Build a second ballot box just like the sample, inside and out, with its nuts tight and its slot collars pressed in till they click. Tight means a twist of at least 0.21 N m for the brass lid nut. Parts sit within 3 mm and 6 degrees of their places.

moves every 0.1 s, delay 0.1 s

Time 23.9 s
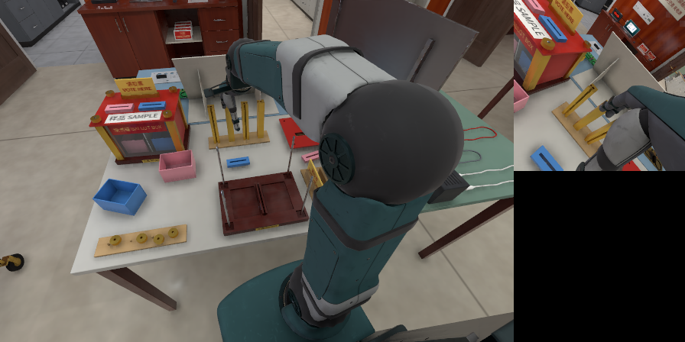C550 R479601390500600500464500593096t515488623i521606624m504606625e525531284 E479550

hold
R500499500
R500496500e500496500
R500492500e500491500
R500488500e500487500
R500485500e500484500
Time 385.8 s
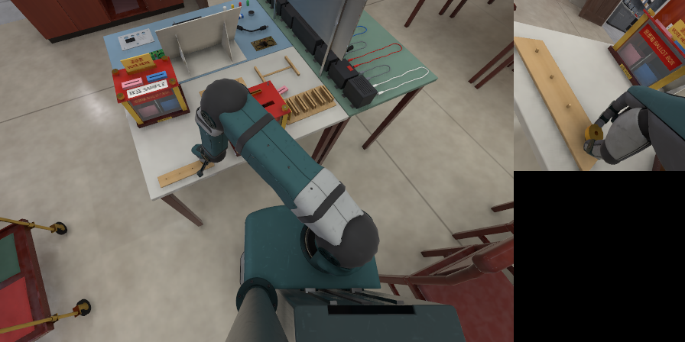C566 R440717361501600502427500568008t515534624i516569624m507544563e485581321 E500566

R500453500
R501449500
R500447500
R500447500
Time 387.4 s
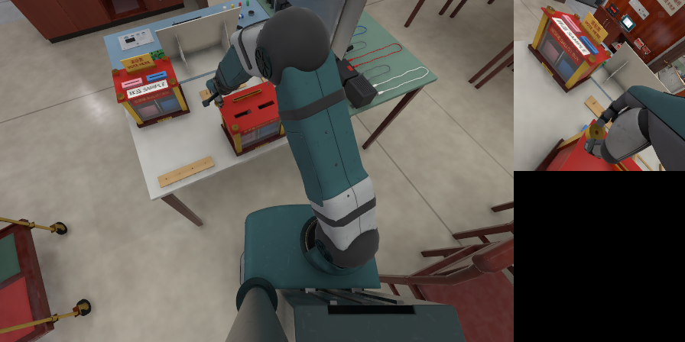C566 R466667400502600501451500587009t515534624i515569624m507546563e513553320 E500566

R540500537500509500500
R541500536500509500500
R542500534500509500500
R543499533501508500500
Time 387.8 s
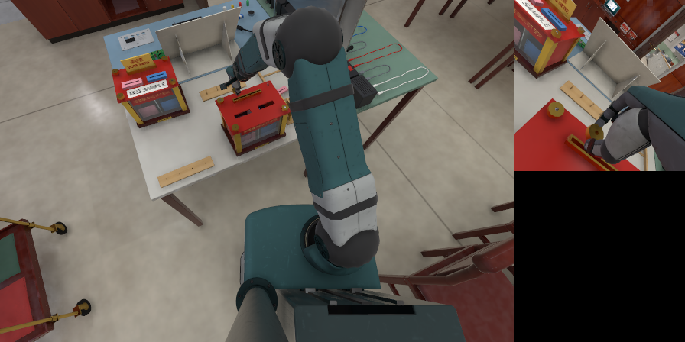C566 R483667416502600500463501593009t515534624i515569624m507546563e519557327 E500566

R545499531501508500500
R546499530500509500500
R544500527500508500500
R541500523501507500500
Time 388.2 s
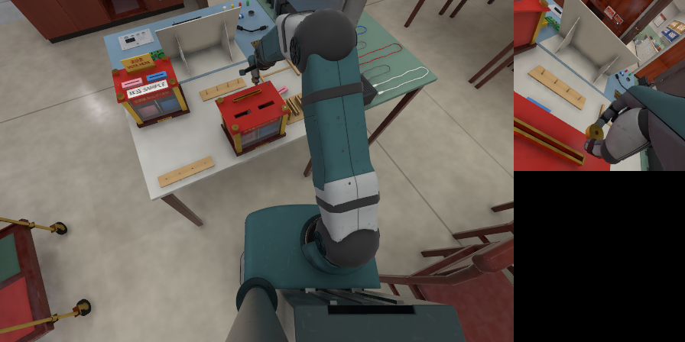C566 R501667428502600500475501597009t515534624i515569624m507546563e527561333 E500566

R531502516501505500500
R520503509500503500500
R510503504
hold
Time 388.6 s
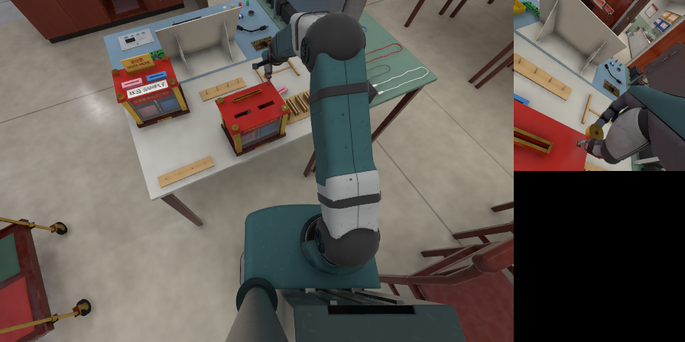C566 R510668433502600500481501598009t515534624i515569624m507546563e531564335 E500566

R501499500501500500500
R501499500
hold
hold
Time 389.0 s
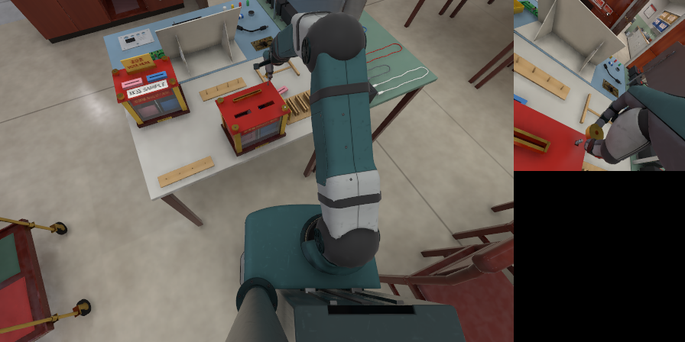C566 R511668434502600500481500598009t515534624i515569624m507546563e531564335 E500566

R500504499
R500509498
R500512498
R500512499
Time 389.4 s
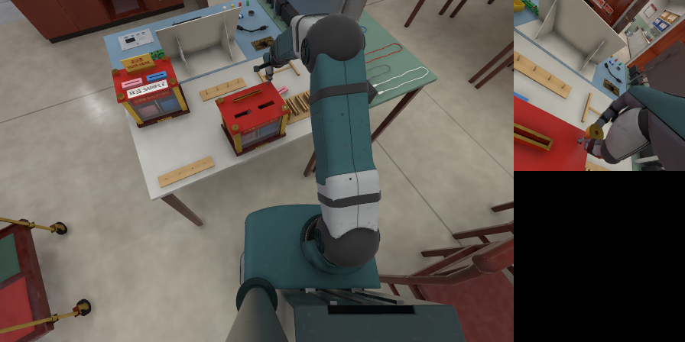C566 R511672433502600500481500598009t515534624i515569624m507546563e531565336 E500566

R500510500
R500506500
R500502500
hold
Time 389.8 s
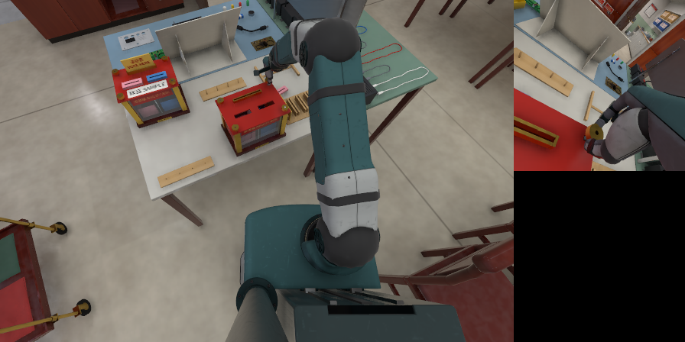C566 R511675433502600500481500598009t515534624i515569624m507546563e530567337 E500566

R500500500
hold
hold
R500501500
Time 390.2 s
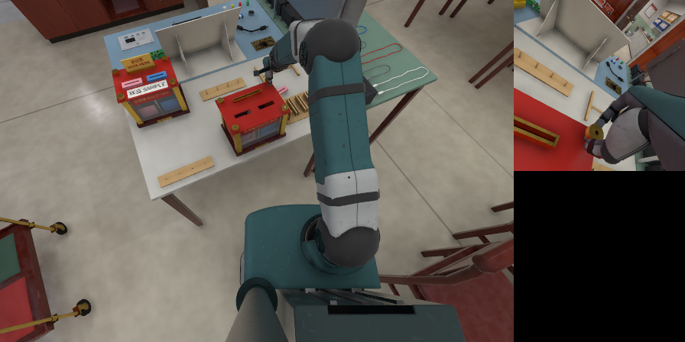C566 R511675433502600500481500598009t515534624i515569624m507546563e530567337 E500566

R501503500
R501504500
R500504500
R500504500
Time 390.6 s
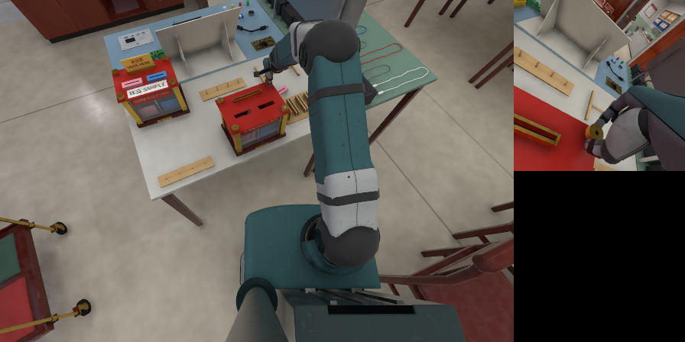C566 R511676433502600500481500598009t515534624i515569624m507546563e530568338 E500566

R500504500
R501503500499505503500
R502501501499510507500
R502501501499513509500
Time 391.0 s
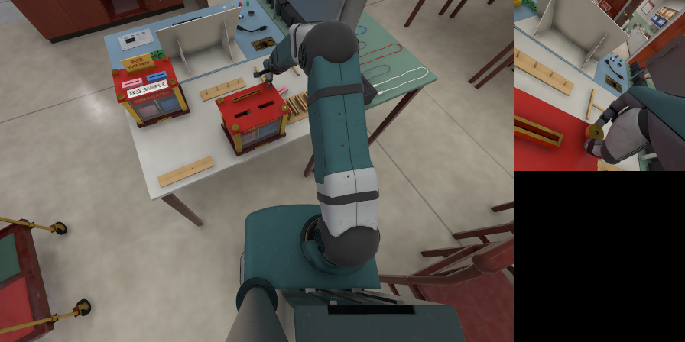C566 R511677433497600500488500599009t515534624i515569624m507546563e531568338 E500566

R502501500499514510500
R502501500500514510500
R503501500500514510500
R503501500501514511500
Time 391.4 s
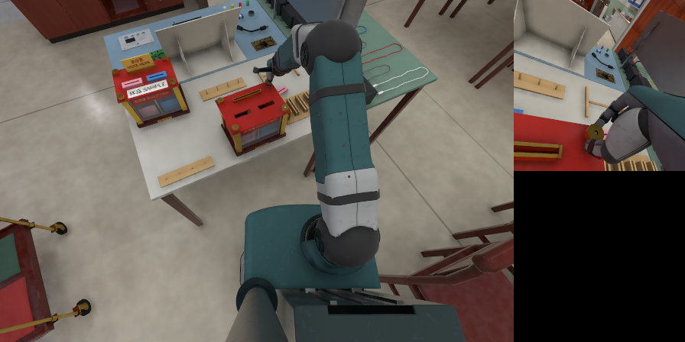C566 R511677433482598501509500600009t514534624i516569624m507546563e531568338 E500566

R502502500502514511500
R502501500501509507500
hold
R500501500500501501500
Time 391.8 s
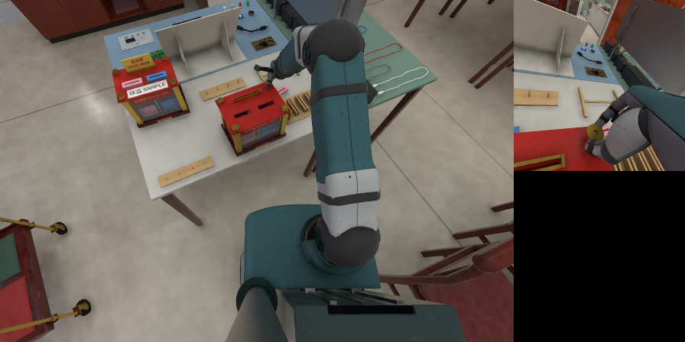C566 R511677433472596506522500598009t514533624i516569624m507546563e532567338 E500566

hold
hold
R500501500501497498500t502512497i501489498
R500500500502494496500t501505499i501495499
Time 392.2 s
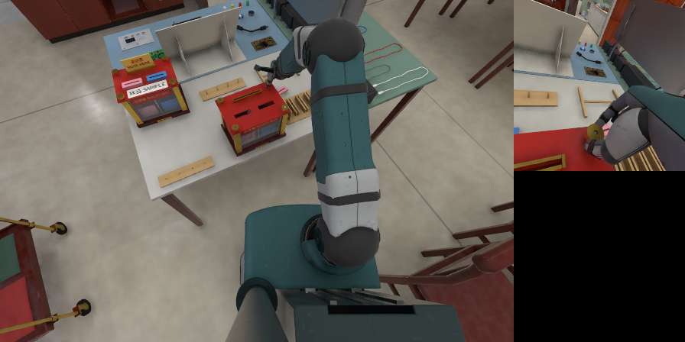C566 R511677433472596507521499598009t514533624i515569624m507546563e532567338 E500566

R500499501504490493500t500499500i500501500
R499498502507487489500t499497500i500503500
R498496503510484487500t499496500i500505500
R497496505511484486500t500481500i500514501m500499504
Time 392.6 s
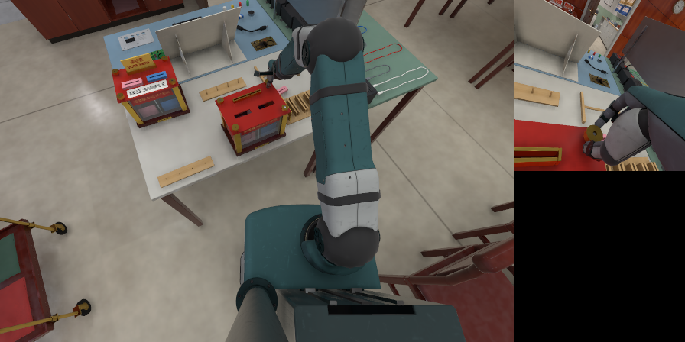C566 R511676434486598512501488599016t515528625i516572625m507546563e531566337 E500566

R496497507511486488500t500479499i500511501m500499506
R493498507509489490500t501480498i500505500m500500506
R489499508505493495500t501494500m500500506
R486500511t500502500i499500500m500499505
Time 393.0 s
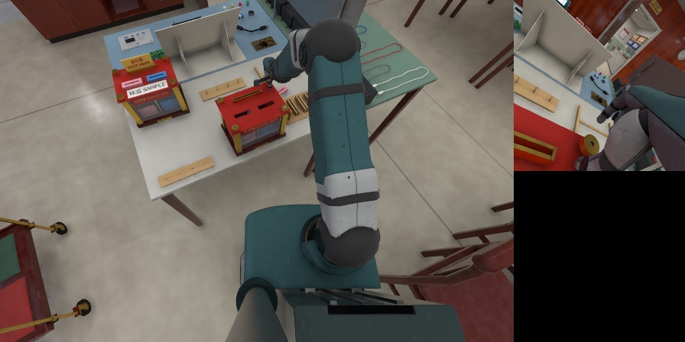C566 R508675437497597523482476596042t515507624i516581625m507545570e530568338 E500566

R488501514500500501500i500501500m500499504
R492500516t500504500
R500500515t499505500
R507499514501500499500
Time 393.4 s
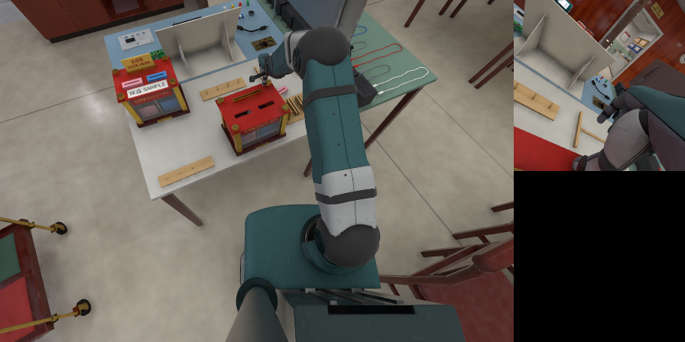C566 R505675443496597523482477596040t519508624i515582625m507544574e529572340 E500566

R514500510501500498500t495505500
R517500504501501498500t493503500
R517501496500501498500t490499500m500500501
R513502490500500498500t492495500
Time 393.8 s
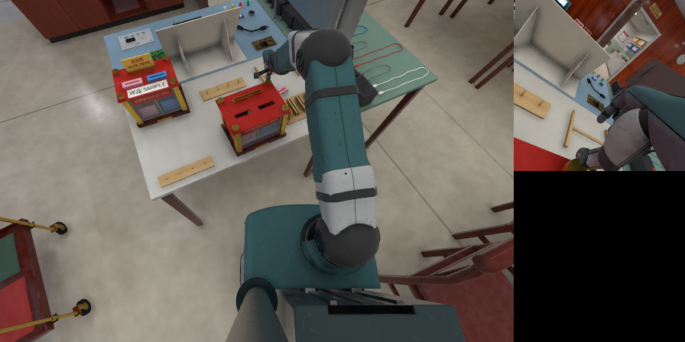C566 R511675446498597524483476596029t515519624i515582625m507544574e531573340 E500566

R506502487t495493500
R499500486t499494500
R493499488500500501500t501495500
R489500490500500502500t503497500
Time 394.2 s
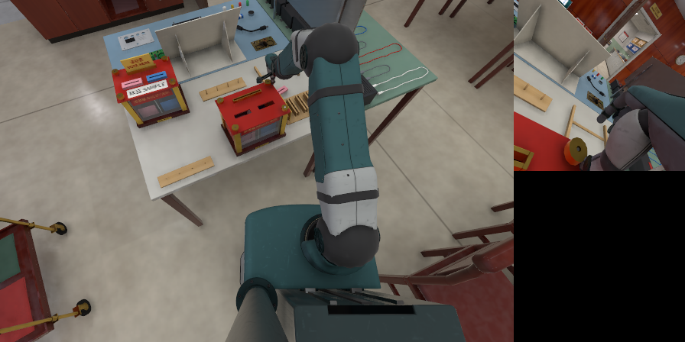C566 R512675440498597524482476595037t509511624i515582625m507544574e531569339 E500566

R486500496499500502500t505498501
R485500502499499502500t507500501
R487500509t509504501
R492500513t508508501
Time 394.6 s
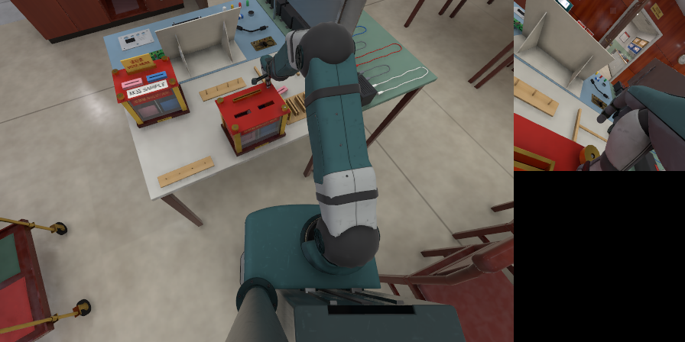C566 R506675441496597523482476595045t513503624i515582625m507544575e529570339 E500566

R500501515t505510501
R506500513501501499500t501508500
R513500509
R516500505501501498500t495502499
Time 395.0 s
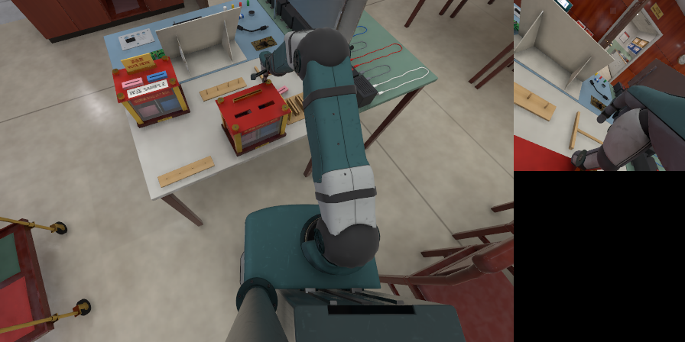C566 R508675446497597524483476595032t524516624i515582625m507544575e530573341 E500566

R516501498t492498500
R513502491500500498500t491494500
R507502487t492491500
R500502485t495489500
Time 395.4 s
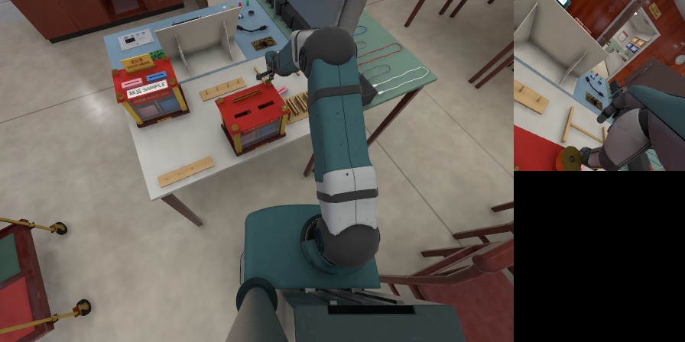C566 R513675443499597525482476595029t513519624i515582625m507544575e531571340 E500566

R493501486500499501500t499489500
R488500490500500502500t502492500
R486500496499500502500t504496501
R485500502499499502500t506500501
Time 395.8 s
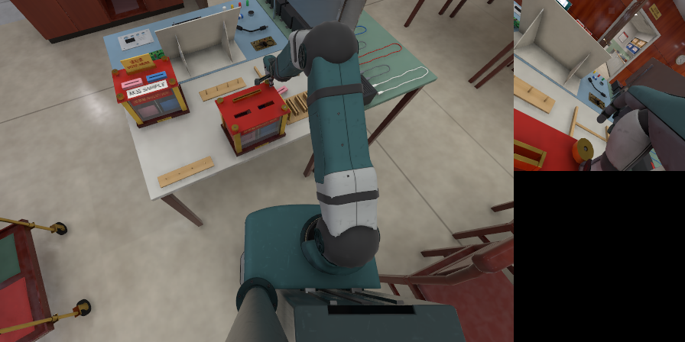C566 R509676439497597524482476595042t509506623i515582625m507544575e530569339 E500566

R488500509t506504501
R493501512500500501500t504506500
R500501514t502507500
R506500513501500499500t499508500
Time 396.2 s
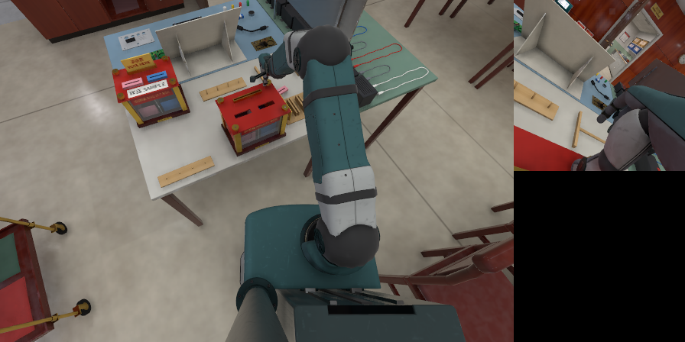C566 R505675443496597523482476595042t518506624i515582625m507544575e529571340 E500566

R512500509501500498500t497507500
R516500504501501498500
R517500498t489502500
R513501491500500498500t490496500
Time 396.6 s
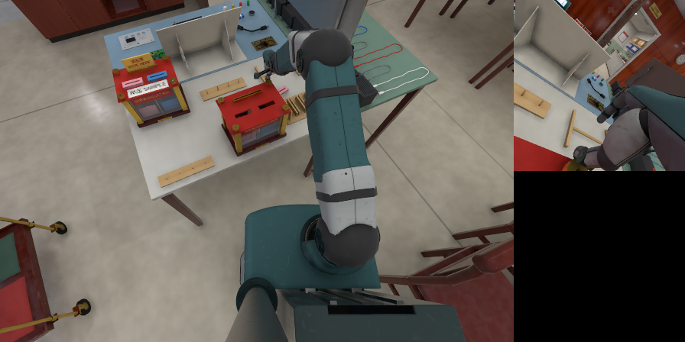C566 R511675446498597525483475595029t519520624i515582625m507544575e531573340 E500566

R506501487t492493500
R499500486t496493500
R492500488500499501500t499494500
R489500491499499502500t501496500
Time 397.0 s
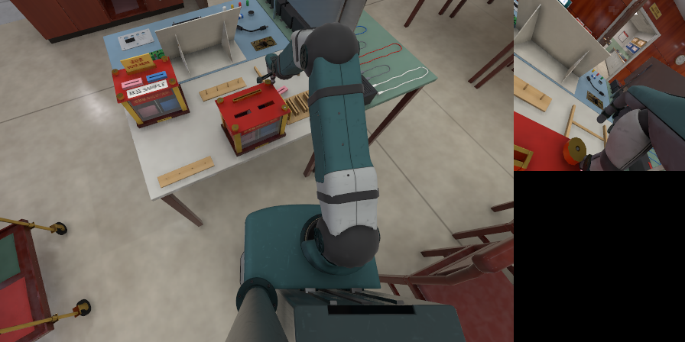C566 R512675440499597525482476595037t509511624i515582625m507544575e531569339 E500566

R486500496499500502500t504497500
R484500502500500502500t507499501
R487500508500500502500t509503501
R492500513500500501500t509508501
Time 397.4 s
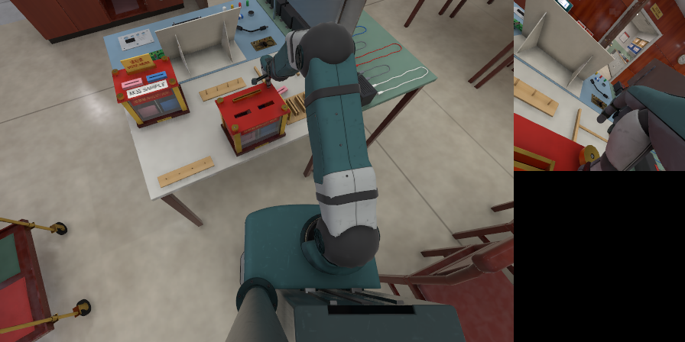C566 R506675441496597524482476595046t512502624i515582625m507544575e529570339 E500566

R499501515t505510501
R506500514501500499500t501509500
R513500510501500498500
R517500505501501498500t493505500
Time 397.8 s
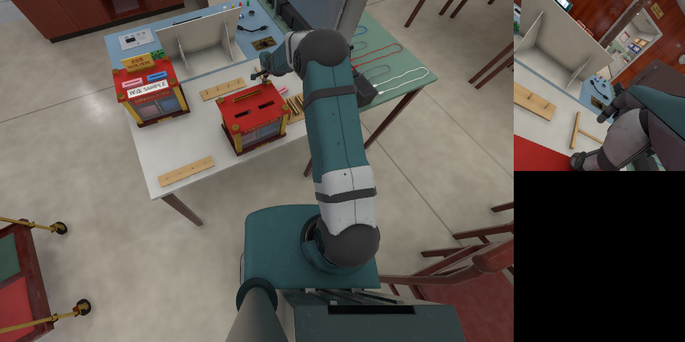C566 R508676446497597524482476595035t525513624i515582625m507544575e530573341 E500566

R517500499t489501500
R513501493500500498500t490496500
R507501493t492492500
Rt496493500
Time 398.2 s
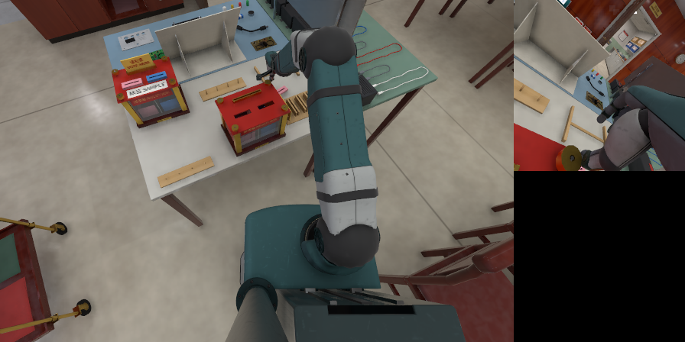C566 R513675444499597524483476595032t513516624i515582625m507544575e531572340 E500566

R499500499t498494500
R499500500t500496500
Rt502497500
hold
R500500497t504499500
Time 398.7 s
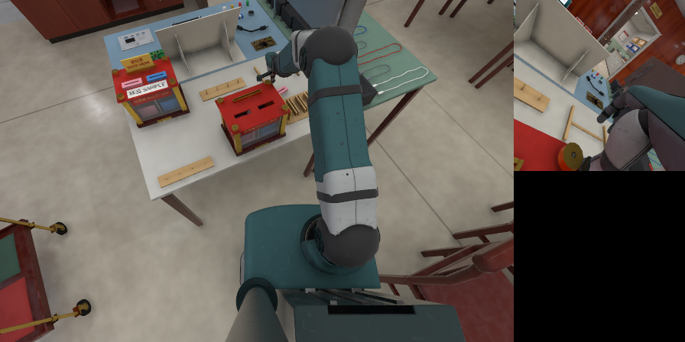C566 R513676444499597524482476595039t511509624i515582625m507544575e531572340 E500566

R500500491t504500501
R496499488500500501500t505501501
R491500489
R491501492500500501500t505502500
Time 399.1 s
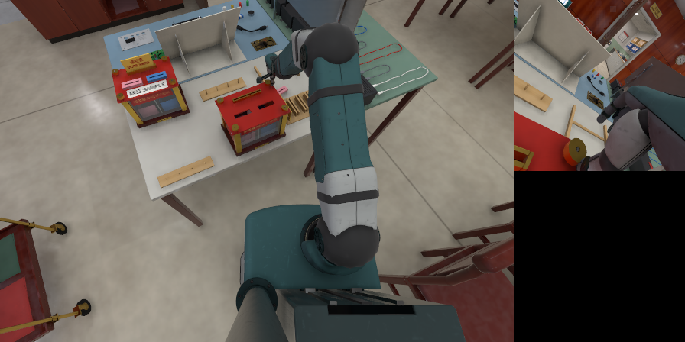C566 R511675440498597524482476595039t512509624i515582625m507544575e530569339 E500566

R494500497500500501500
Rt503504500
hold
Rt501504500
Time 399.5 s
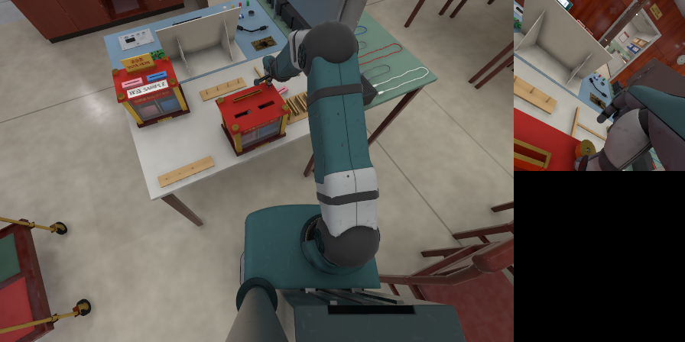C566 R510676439497597524482476595040t516509624i515582625m507544575e530569338 E500566

R497500502t500505500
R491500503500500501500
R489500506500500502500
R490500511t501507500
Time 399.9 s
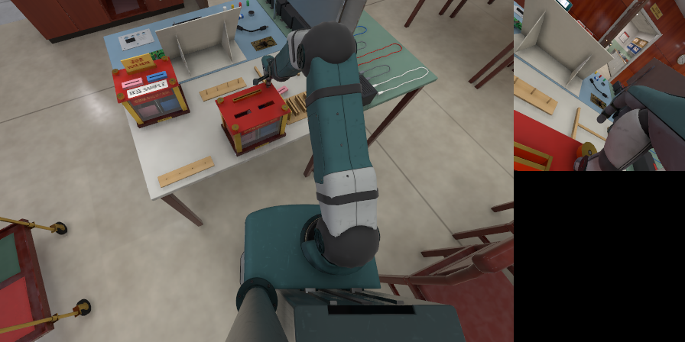C566 R507675440496597524482476595041t516508624i515582625m507544575e529570339 E500566

R496500514t500508500
R503500514500500499500t498508499
R509500511t496507499
R514500507501500498500t493504499
